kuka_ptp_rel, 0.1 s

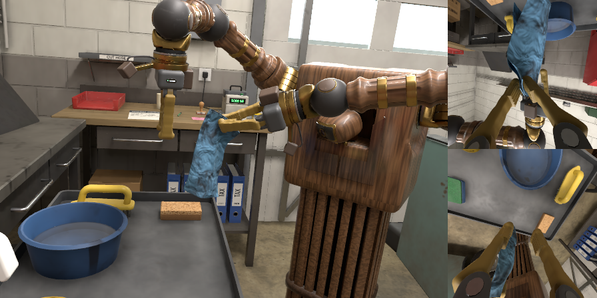R joints 126 21 49 66 -53 -87 -112, 564 -226 1112, -5 -9 -99, -62 -78 11, 34. L joints 107 22 74 106 57 11 -111, 484 -132 1130, 30 -89 -35, 84 42 -34, 3. Torso joints 414. Camera 1073 293 1265, -78 -57 -25, -60 80 8

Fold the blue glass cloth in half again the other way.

R: PTP_REL {A1 0.12, A2 0.82, A3 -0.28, A4 0.78, A5 0.28, A6 0.69, A7 1.75}
L: PTP_REL {A1 -2.61, A2 0.17, A3 3.20, A4 -0.22, A5 2.96, A6 3.18, A7 -5.00}
L: GRIP(6.0)
